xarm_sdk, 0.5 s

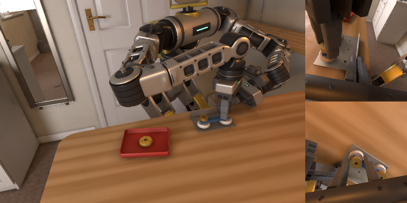R 362 -211 824, 0 1 -100, 23 -97 -1, 35. L 317 -165 802, -49 -74 -45, -83 55 0, 3. Base. Camera 612 -709 1189, -67 55 -51, 67 73 -9
right.set_servo_cartesian([362.0, -210.9, 824.4, -179.6, -0.1, 13.2])
right.set_gripper_position(267)
left.set_servo_cartesian([316.7, -164.8, 802.0, -179.7, -63.3, -123.9])
left.set_gripper_position(20)
base.move(0.0, 0.0, 0.0)

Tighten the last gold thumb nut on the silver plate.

right.set_servo_cartesian([362.1, -210.9, 825.5, -179.7, 0.0, 58.5])
left.set_servo_cartesian([316.4, -164.9, 802.0, -179.6, -63.3, -124.1])
left.set_gripper_position(4)
